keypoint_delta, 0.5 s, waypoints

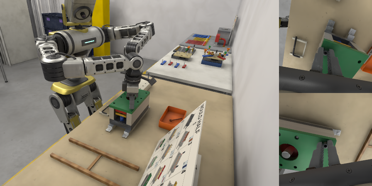R -7 438 693, 0 100 0, 2 0 -100, 11. L -20 439 892, 0 100 0, 96 0 -29, 11. Base. Camera 1436, 3 47 88, 100 -6 0

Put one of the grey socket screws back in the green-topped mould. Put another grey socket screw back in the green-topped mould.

R501501500519500475481500523 L501501501470500488527500511 B500500500
